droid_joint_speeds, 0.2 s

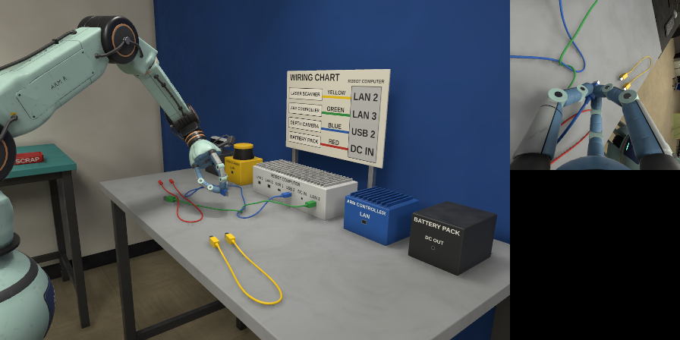R joints -29 46 80 133 -76 20, 526 105 84, 8 -72 -69, -85 -41 33, 4, tips 0 -12 147, 5 3 144, -10 8 147. Torso joints 280. Base. Camera 19 -776 381, 56 79 -24, 82 -58 0

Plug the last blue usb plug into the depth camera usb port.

[-0.24, -0.11, 0.35, -0.60, 0.17, 0.60, 1.00, 0.000, 0.000, 0.000, 0.000, 0.000, 0.000, 0.000, 0.000, 0.000, 0.000, 0.000, 0.000, 0.00]
